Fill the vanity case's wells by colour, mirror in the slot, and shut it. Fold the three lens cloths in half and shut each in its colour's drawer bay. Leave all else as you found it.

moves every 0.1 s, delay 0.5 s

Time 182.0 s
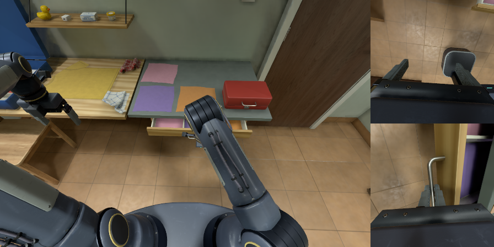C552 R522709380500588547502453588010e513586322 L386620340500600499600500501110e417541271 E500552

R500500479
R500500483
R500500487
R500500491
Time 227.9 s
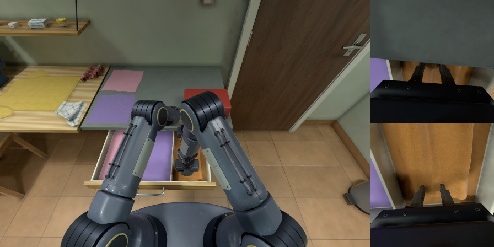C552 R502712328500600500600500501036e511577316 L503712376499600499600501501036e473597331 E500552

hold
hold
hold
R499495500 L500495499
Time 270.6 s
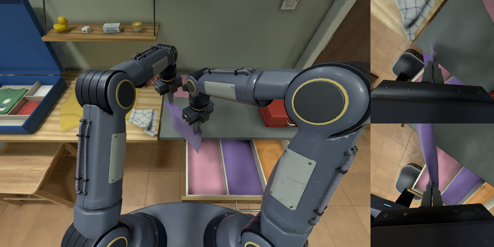C552 R511635345500600500582500557002e553539290 L483636386500600500582500557003e460558313 E500552

R489500487500512500500 L508500494500512500500
R488501487500512500500 L508500493500511500500
R488500487500511500500 L508499492500511500500
R488500487500511500500 L508499492500512500500
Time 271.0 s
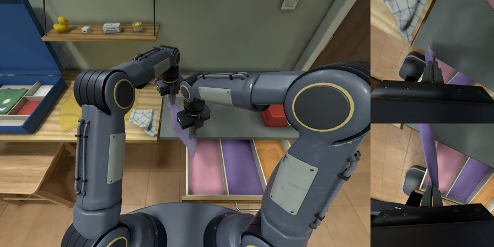C552 R507635339500600499590500543002e550538287 L486636384500600499590500543003e460557312 E500552

R488500488500512500500 L508500493500512500500
R488501489500512500500 L508500492500512500500
R489500489500512500500 L508500491500511500500
R490499490500510500500 L506499491500510500500
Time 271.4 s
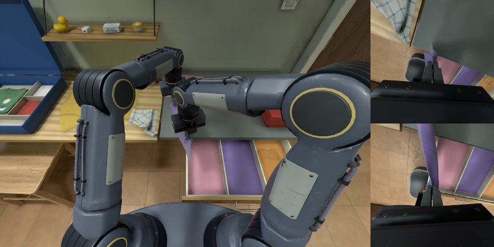C552 R502636335500600500596500529002e548537285 L489637382500600499596501529003e460557312 E500552

R492499492500508500500 L505499492500508500500
R494500495500506500500 L504499494500506500500
R496500496500504500500 L504499496500504500500
hold
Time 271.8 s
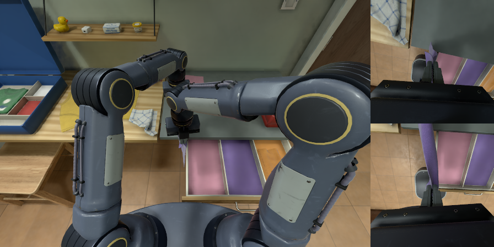C552 R497636330500600499599500510002e545537283 L492637379500600499599501511003e460555311 E500552

R499499498
R500499499
hold
hold
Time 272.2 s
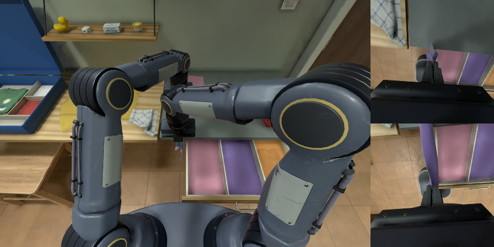C552 R495636328500600499600500502002e543536282 L494637377499600499600501502003e460555310 E500552

hold
hold
B499494500
B496483500
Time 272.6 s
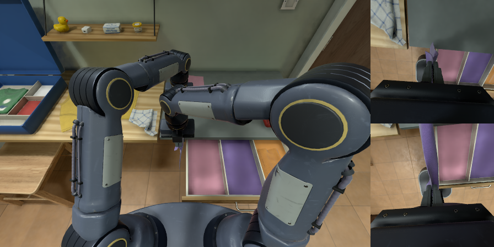C552 R494636328500600499600500501002e543536282 L494637377499600499600501501003e460555310 E500552

B493471500
L504499498 B490460500
B488451500
B487443500
B485437500
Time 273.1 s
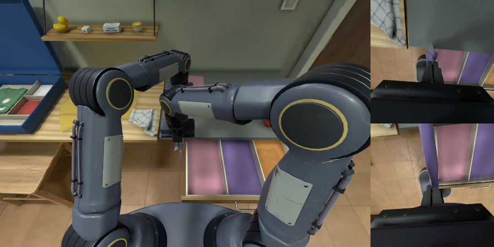C552 R495636328501600499600499501002e543536282 L495637377500600499600500501003e461555310 E500552

B485434500
B484432501
B485435501
B486441500
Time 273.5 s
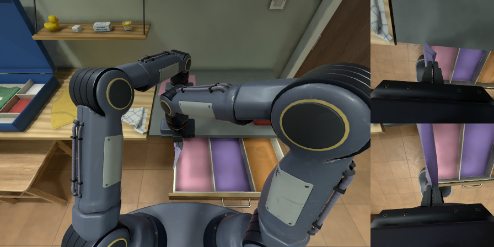C552 R495636328501600499600499501002e540536282 L495637377500600499600500501003e458555310 E500552

B487446500
B489454500
B492465500
B495476500
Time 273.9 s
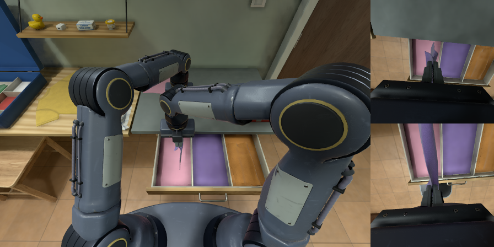C552 R494636328500600499600500501002e542536282 L494637377499600499600501501003e460555310 E500552

hold
hold
hold
hold
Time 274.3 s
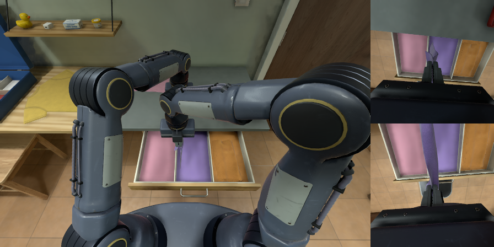C552 R494636328500600499600500501002e540536283 L494637377499600499600501501003e458555311 E500552

hold
hold
hold
hold
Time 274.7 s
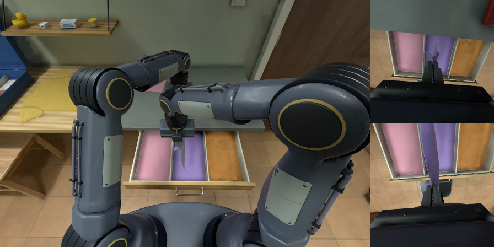C552 R494636328500600499600500501002e542536282 L494637377499600499600501501003e460555310 E500552

hold
hold
hold
hold
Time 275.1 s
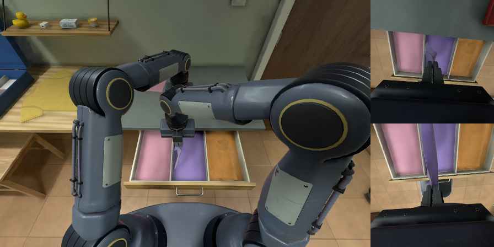C552 R494636328500600499600500501002e543536282 L494637377499600499600501501003e460555310 E500552

hold
hold
hold
hold
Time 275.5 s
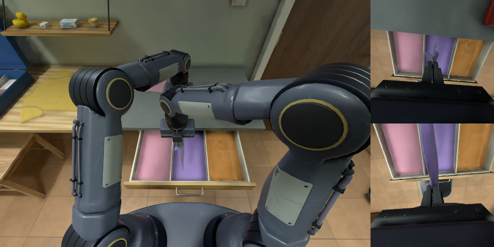C552 R494636328500600499600500501002e543536282 L494637377499600499600501501003e460555310 E500552

hold
hold
hold
hold
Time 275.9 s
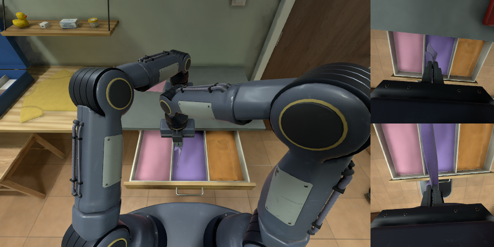C552 R494636328500600499600500501002e543536282 L494637377499600499600501501003e460555310 E500552

hold
hold
hold
hold
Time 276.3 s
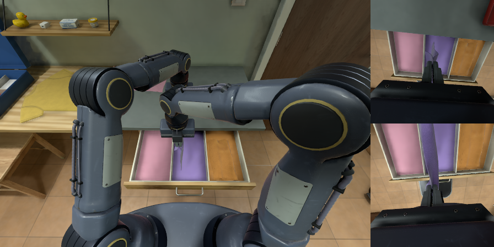C552 R494636328500600499600500501002e543536282 L494637377499600499600501501003e460555310 E500552

hold
hold
hold
hold
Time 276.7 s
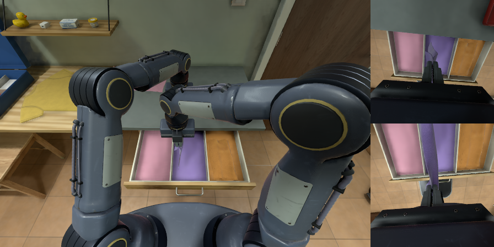C552 R494636328500600499600500501002e543536282 L494637377499600499600501501003e460555310 E500552

hold
hold
hold
hold
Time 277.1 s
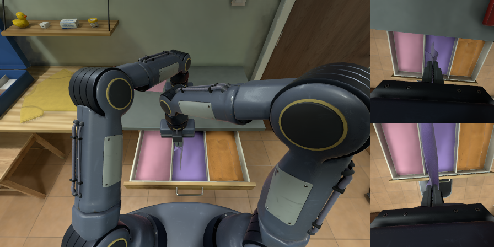C552 R494636328500600499600500501002e543536282 L494637377499600499600501501003e460555310 E500552

hold
hold
hold
hold
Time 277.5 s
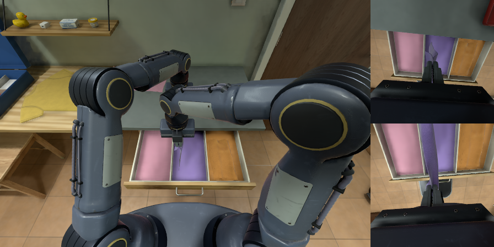C552 R494636328500600499600500501002e543536282 L494637377499600499600501501003e460555310 E500552

R499503499 L500503499
R499508499 L499507499
R498512499 L497512499
R497515500 L497515499
R496518499 L496517499
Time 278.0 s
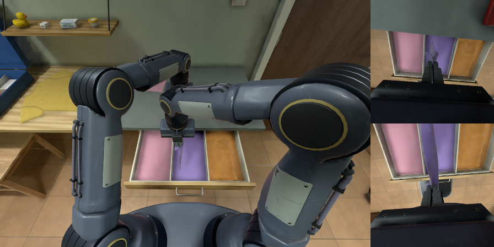C552 R494636328500600499600500501002e543536282 L494637377499600499600501501003e460555310 E500552

R496520498 L496518499
R495519498501500501500 L496519499
R495520499 L497519498
R496520500 L497519498
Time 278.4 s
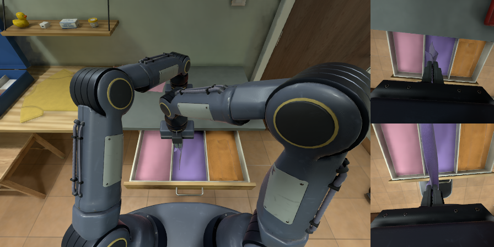C552 R493640328500600499600500501002e540537284 L493640377499600499600501501003e460556311 E500552

R497520499 L496519499
R497520499 L496521499
R497520500 L498521499501501500500
R500520500 L502520499
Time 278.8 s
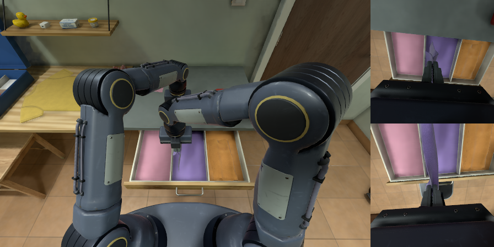C552 R492648328500600500600500501002e536540287 L492648377499600499600501501003e460558313 E500552

R505519499 L506519499
R509518499 L509518499
R512517499 L512516499
R514515498 L514515500
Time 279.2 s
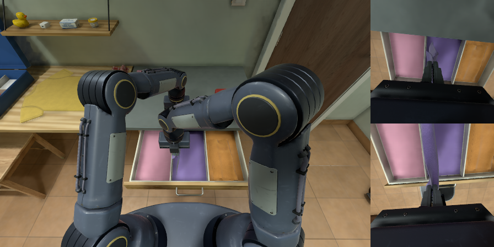C552 R490655328500600500600500501002e532542290 L491656376499600499600501501003e460560315 E500552

R515514498 L515514500
R515514498 L515513500
R515514499 L515513499
R516514499 L516513499
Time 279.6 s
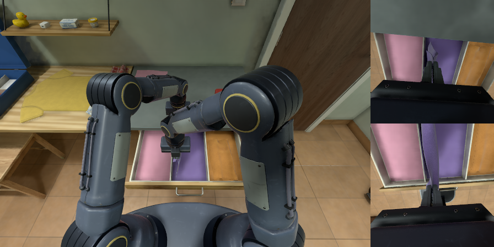C552 R492664328500600500600500501002e529545294 L493664376499600500600501501003e462563317 E500552

R516513499 L516513498
R516513499 L516514498
R516514499 L516514499
R517514499 L516514499
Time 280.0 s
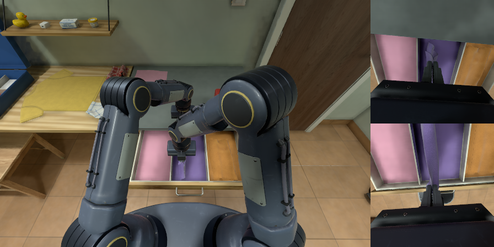C552 R498671328500600500600500501002e530547298 L499671377499600500600501501003e468569320 E500552

R516514500 L516513499
R516513500 L515512499
R516514500 L515513499
R516514499 L516514499
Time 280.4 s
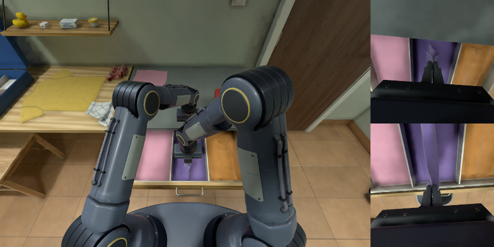C552 R505677328500600500600500501002e531549301 L506677377499600500600501501003e473573322 E500552

R516514499 L516514499
R517514499 L517514499
R516513499 L516513499
R514511499 L514512500
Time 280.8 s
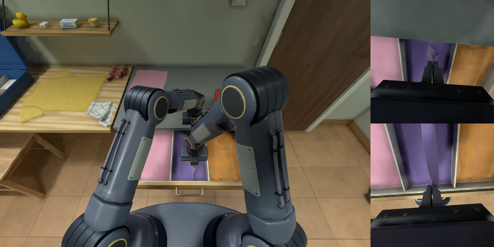C552 R511682328500600500600500501002e532551304 L511682377499600500600501501003e477577323 E500552

R511509499 L511509500
R508507499 L508507500500500499500
R505505499 L505504499
L502502499
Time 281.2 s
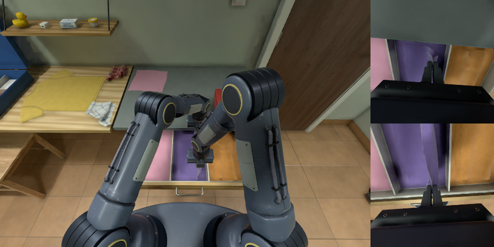C552 R517688328500600500600500501002e533555309 L518688377499600500600501501003e481583324 E500552

hold
R500499499
hold
hold
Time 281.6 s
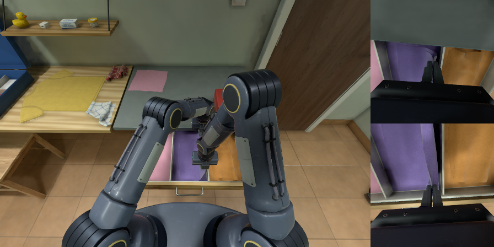C552 R522692328500600500600500501002e535558312 L523692377500600500600500501003e485589324 E500552

R497501499 L497500499
R494503499500501500500 L495502499
R490505499 L492503499
R488506499 L489504499
R487507499 L487506499
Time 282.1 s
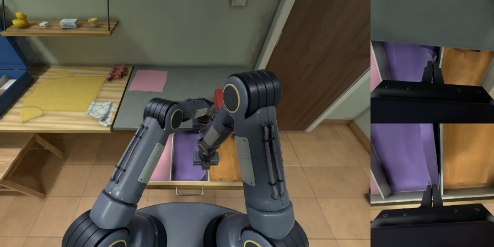C552 R523693328500600500600500501002e535558313 L523693377500600500600500501003e485589325 E500552

R486507500 L486507499
R486508499500501500500 L486508499500501501500
R487507499 L487507499
R487507499 L487508499
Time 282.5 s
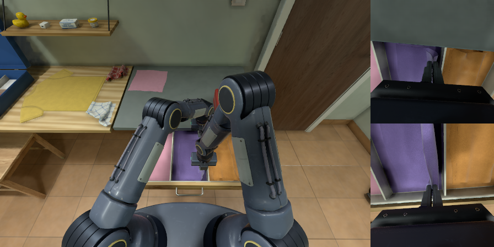C552 R520694328500600500600500501002e533559313 L521694377500600500600500501003e484589325 E500552

R486508499 L486508499
R486508499501501500500 L485507499
R487508498 L485507499
R486508498 L485508498
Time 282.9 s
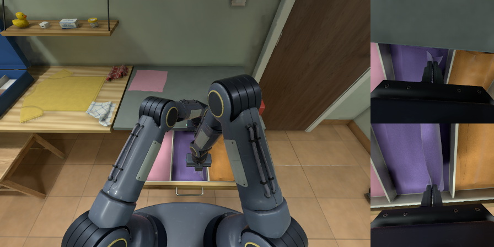C552 R515698328500600500600500500002e527562314 L516697377499600500600501500003e482589326 E500552

R486508499 L486508498
R487508499 L488508499
R489508499 L490509499
R494510499 L495511499
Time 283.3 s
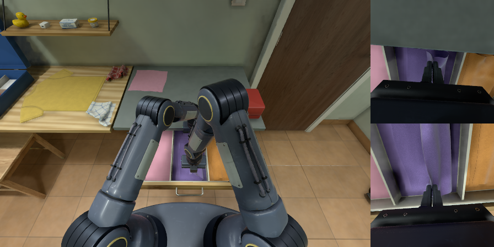C552 R509701328500600500600500499002e522566314 L510701377499600500600501500003e479589327 E500552

R499512499 L499513498
R502512500 L502512499
R503511500 L503510499
R503508500 L502508499
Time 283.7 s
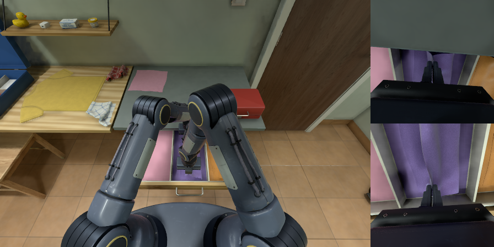C552 R504705327500600500600500499002e517569314 L505704376499600500600501500003e476590328 E500552

R502505499 L502505499
L501502500
hold
R500500500
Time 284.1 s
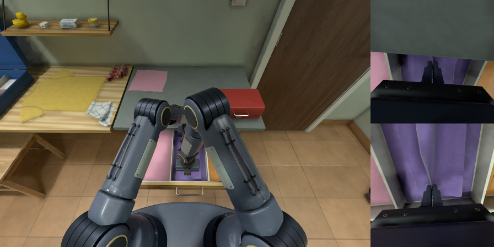C552 R503710328500600500600500499002e514575316 L505710376499600500600501500003e477595329 E500552

hold
hold
R500499499
L500500499
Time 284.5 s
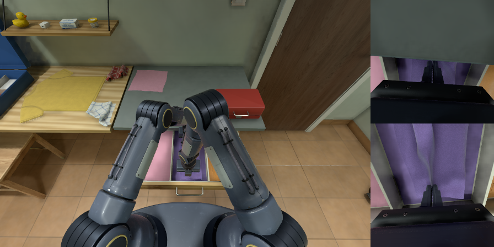C552 R504712328500600500600500499002e514576317 L505712376499600500600501500003e477596330 E500552

R500500499
L500501499
R500501499
L500501499
R500501499
L500501499
hold
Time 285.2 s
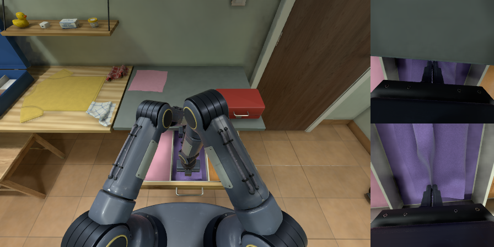C552 R504712328500600500600500499002e514576317 L505712376499600500600501500003e477596330 E500552

R500501500
hold
R500500499 L500501499
hold
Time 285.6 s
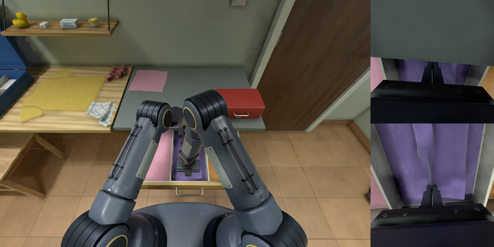C552 R504712328500600500600500499002e513576317 L505712376499600500600501500003e477597330 E500552

L500500499
R500500499500500500514 L500500499500501500515
R499500499500500500507 L499500499500501500507
R498500499500500500512 L497500499500500500512
R497500500 L497500499
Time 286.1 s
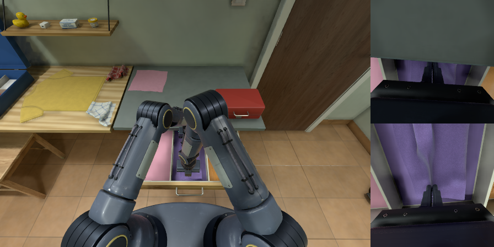C552 R504713328500600500600500499002e513577317 L505713376499600500600501500003e477597330 E500552

R496500500500500500518 L497500499500500500506
L497500499
R497500499500500500524 L497499499500500500506
R497500499 L497499499
R497500499500500500517 L497500499500500500506
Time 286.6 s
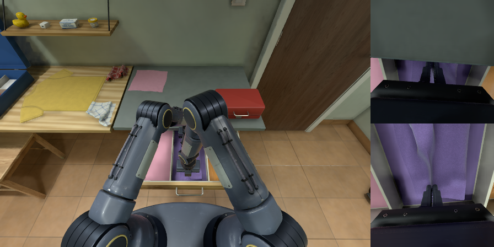C552 R503712328500600500600500499002e513577317 L504713376499600500600501500015e477596330 E500552

R497500499 L497500499
R497500499500500500507 L497500499500500500505
R497500499 L497500499
R498500499 L498500500
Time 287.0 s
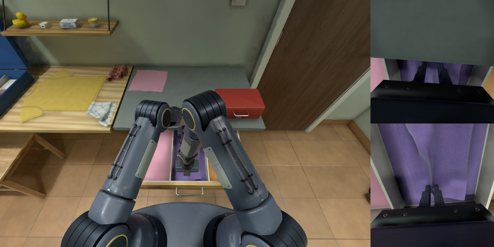C552 R502712328500600500600500499015e513577317 L503712376499600500600501500027e476596330 E500552

R498500499 L498500500
hold
hold
L500501499
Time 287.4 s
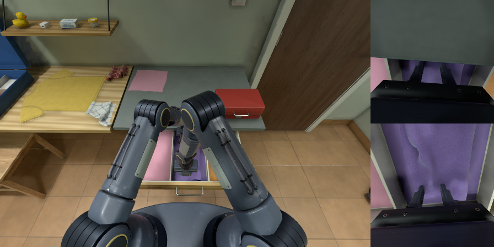C552 R501712328500600500600500499038e512577316 L502713376499600500600501500038e475596330 E500552

R500501500
hold
hold
R500495499 L500495499
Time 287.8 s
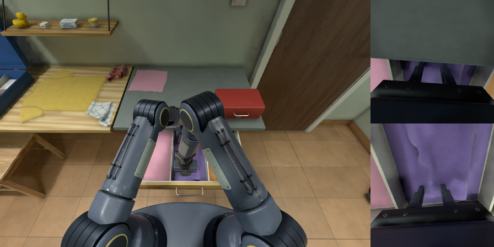C552 R500713328500600500600500499038e511577316 L502713376500600500600500500038e475596331 E500552

R500489499 L500489499
R500482499 L500482500
R500478499 L500477500
R500474499 L500474499
R500471500500499500500 L499472500
R500469500 L498470501500499500500
R499469500500499500500 L496469500
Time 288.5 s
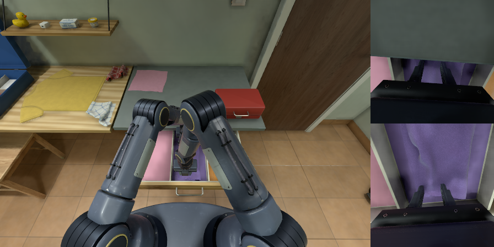C552 R500710328500600500600500499038e513574315 L502710376499600500600501500038e475593330 E500552

R498470500500499500500 L496470500500499500500
R498471501 L496471500500499500500
R497470502500499500500 L497471500
R497471501500499500500 L497472500500499500500
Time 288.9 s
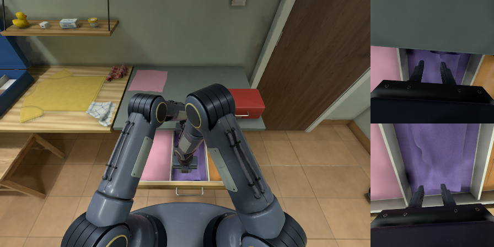C552 R500699328500600500600500500038e517564310 L501700377499600500600501500038e473585327 E500552

R497475501500499500500 L497475500
R498479501500499500500 L497478500500499500500
R499485501 L498484499
R500490500 L499489499500499500500
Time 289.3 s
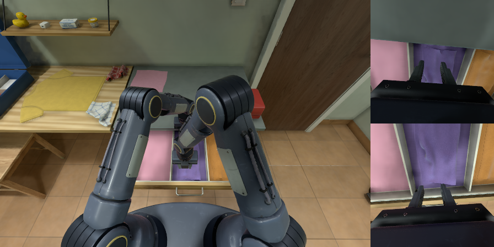C552 R500688328500600500600500501038e521557306 L500689377500600500600500501038e471578325 E500552

R500494499
L500497500
hold
hold
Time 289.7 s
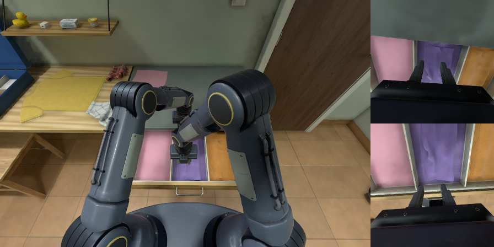C552 R499678329500600500600500502038e526551301 L499679377500600500600500502038e469572322 E500552

R502495500500497500500 L498494500500498500500
R505489501500495500500 L496489501500496500500
R507482502500493500500 L494482502500493500500
R508478502500491500500 L493478502500491500500
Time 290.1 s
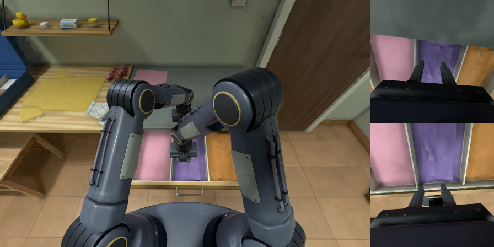C552 R498675329500600500600500502038e527549299 L498676377500600500600500503038e468570321 E500552

R508474503500489500500 L491473503500489500500
R509472504500488499500 L490471502500488500500
R510475507500488499500 L491473502499488500500
R511478509500487500500 L490476503500487500500
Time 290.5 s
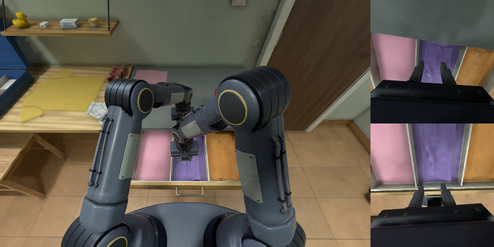C552 R500672329500600500600500507038e529548299 L497673378500600500600500507038e468569321 E500552

R512484511500486500500 L489482505500486500500
R513488512500485500500 L488486505500485500500
R513492516500484500500 L488491506500484501500
R513496518500484500508 L488495506500484501508
